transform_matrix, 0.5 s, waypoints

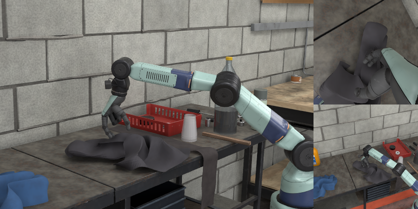R 697 -93 1031, -41 21 -89, 79 -41 -46, 66, tips 15 7 125, 24 87 126, 6 87 125, -10 41 66, -21 39 60. Camera 687 1647 1524, -7 -97 -22, -100 7 2
matrix: 0.459 0.788 -0.411 0.697 0.889 -0.408 0.209 -0.093 -0.003 -0.461 -0.888 1.031; gripper: 0.066; thumb: 0.015 0.007 0.125; index: 0.024 0.087 0.126; middle: 0.006 0.087 0.125; ring: -0.010 0.041 0.066; little: -0.021 0.039 0.060

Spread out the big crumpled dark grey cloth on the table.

matrix: 0.457 0.786 -0.416 0.681 0.889 -0.404 0.214 -0.073 0.001 -0.468 -0.884 0.969; thumb: 0.015 0.006 0.125; middle: 0.006 0.088 0.125
